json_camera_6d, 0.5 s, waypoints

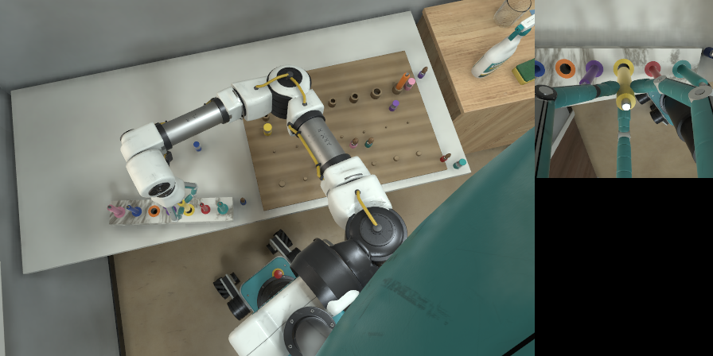R -238 70 1091, 0 26 96, 88 45 -12, 14, tips 0 -12 198, 13 8 198, -12 7 199. Base. Camera 1212, 0 -26 -97
{"arm": {"position": [-0.238, 0.070, 1.091], "rotation": [0.470, -0.851, 0.233, 0.883, 0.453, -0.125], "gripper": 0.014, "thumb": [0.000, -0.012, 0.198], "index": [0.013, 0.008, 0.198], "middle": [-0.012, 0.007, 0.199]}, "base": [0.000, 0.000, 0.000]}

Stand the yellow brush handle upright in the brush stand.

{"arm": {"position": [-0.240, 0.074, 1.107], "rotation": [0.470, -0.853, 0.225, 0.882, 0.448, -0.144], "gripper": 0.001, "thumb": [0.000, 0.002, 0.193], "index": [-0.011, -0.004, 0.188], "middle": [0.013, -0.005, 0.188]}, "base": [0.000, 0.000, 0.000]}
